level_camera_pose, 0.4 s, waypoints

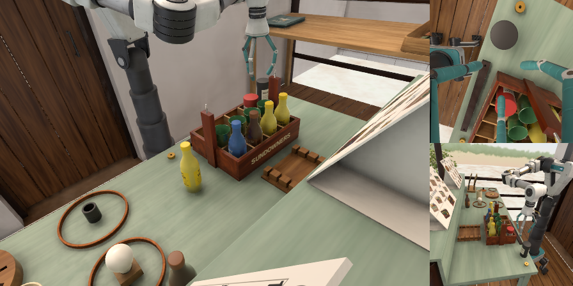R 128 397 961, 0 100 0, 57 0 -82, 75, tips 0 -44 199, 38 22 199, -38 22 199. Base. Camera 566, -6 60 80, 100 9 0
R532599490500600500557500418075t500500500i500500500m500500500 B500500500

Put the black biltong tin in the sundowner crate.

R539608504500600500545500411076t500499500
